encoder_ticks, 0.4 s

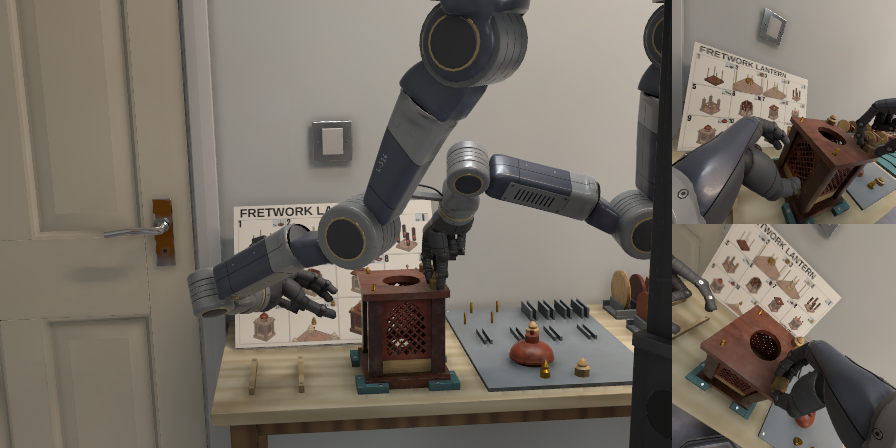R joints -11 16 -49 96 -26 -100 78, 390 10 186, 0 1 -100, 91 -41 0, 17, tips 14 30 124, 24 63 125, 5 62 125, -10 42 56, -22 42 51. L joints 22 38 8 23 65 -93 -60, 501 165 144, -35 -80 -49, -84 51 -22, 51, tips 15 -14 125, 24 -80 126, 6 -80 126, -10 -40 66, -21 -39 59. Torso joints 771. Base. Camera -662 887 581, 82 -53 -21, -54 -84 -3
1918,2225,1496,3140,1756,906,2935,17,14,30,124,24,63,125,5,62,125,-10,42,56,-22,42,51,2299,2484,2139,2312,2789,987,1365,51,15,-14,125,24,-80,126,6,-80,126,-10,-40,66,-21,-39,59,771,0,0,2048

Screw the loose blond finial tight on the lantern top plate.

1823,2318,1541,3040,1810,760,3160,3,18,50,117,22,53,122,5,54,121,-11,43,55,-21,41,52,2299,2484,2139,2313,2789,986,1366,51,15,-14,125,24,-80,126,6,-80,126,-10,-40,66,-21,-39,59,771,0,0,2048
